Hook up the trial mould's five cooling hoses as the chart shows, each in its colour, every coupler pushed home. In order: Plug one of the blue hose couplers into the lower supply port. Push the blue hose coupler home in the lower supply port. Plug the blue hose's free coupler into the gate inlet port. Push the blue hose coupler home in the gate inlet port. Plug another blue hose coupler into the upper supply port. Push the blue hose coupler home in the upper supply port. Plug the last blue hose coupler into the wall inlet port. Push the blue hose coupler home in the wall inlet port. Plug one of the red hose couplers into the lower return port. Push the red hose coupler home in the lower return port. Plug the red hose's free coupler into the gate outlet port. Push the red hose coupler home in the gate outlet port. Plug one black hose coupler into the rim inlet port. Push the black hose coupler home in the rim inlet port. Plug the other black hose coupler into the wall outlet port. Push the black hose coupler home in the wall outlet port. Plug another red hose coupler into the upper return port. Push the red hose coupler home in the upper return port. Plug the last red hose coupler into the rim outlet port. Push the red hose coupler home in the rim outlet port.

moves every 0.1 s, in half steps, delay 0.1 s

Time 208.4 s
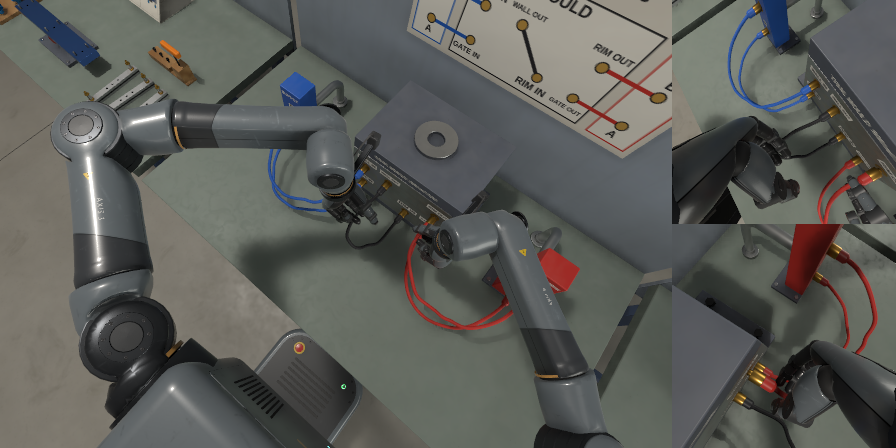C570 R547684309455570556554571454015t517531624i525563625m506562625r487541567e581632210 L513663315562570465554429455031t517477624i526430624m506429625r487460567e410604320

Rt500505500i500495500m500495500
Rt500505500i500495500m500495500
Rt500505500i500499500m500494500
Rt500507499m500494499
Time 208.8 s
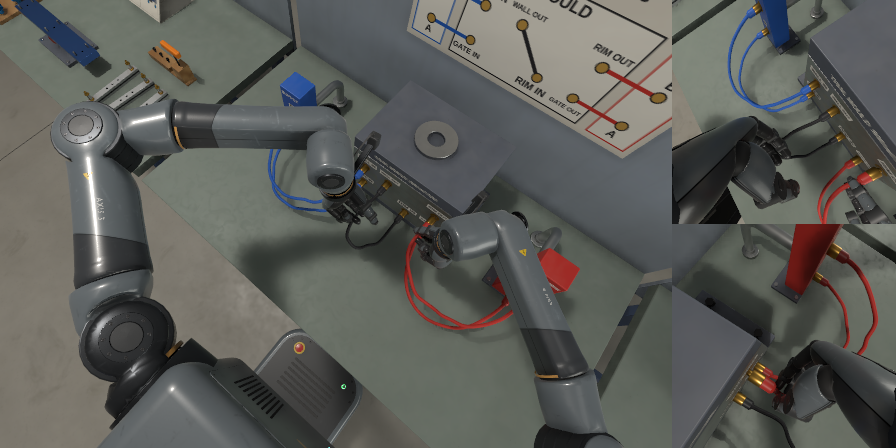C570 R547684309455570555554571454006t517535624i524558625m506558625r487541567e581632210 L514663315562570465554429455031t517477624i526430624m506429625r487460567e410604320

Rt500504499m500493499
R500500500t500505498i500497499m500496498
Rt501516494i499491497m500491495r500500498
Rt502523492i499488496m500489494r500500497
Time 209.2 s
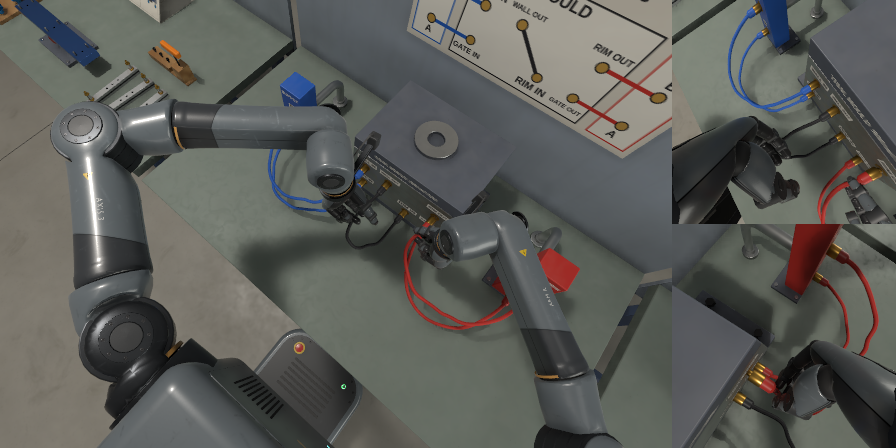C570 R547684309455570556554571454005t517535625i525559625m506556626r487541567e581632210 L513663315562570465554429455031t517477624i526430624m506429625r487460567e410604320

R503500501t502522492
R508498508r500500497
R514496511t502522492r500500497
R520498515t503526490i499487495m500487493
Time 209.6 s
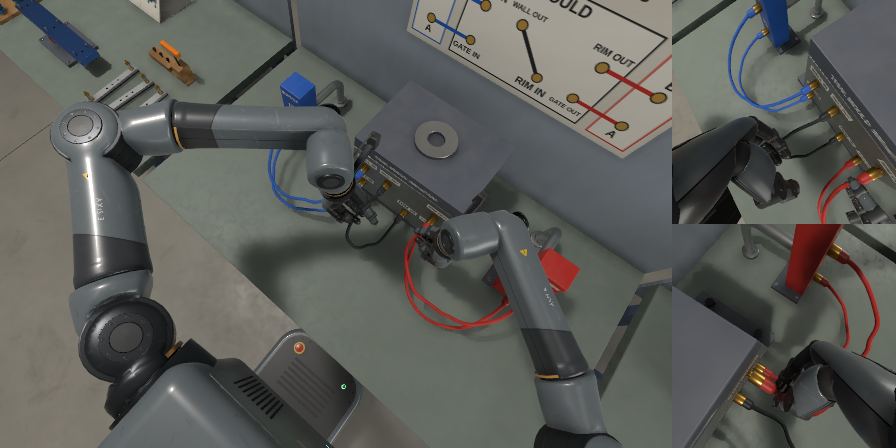C570 R548684309455570555554571454003t517537624i524558625m506556626r487541564e580632211 L513663314562570465554429454031t517477624i526430624m506429625r487460567e410604320

R523500518t504530487i499485494m500485492r500500497
R525500522t504533485i499483493m500483491
R527500521t505536482i498481492m500482489r500500497
R523500518t506539479i498479491m500480488r500501497
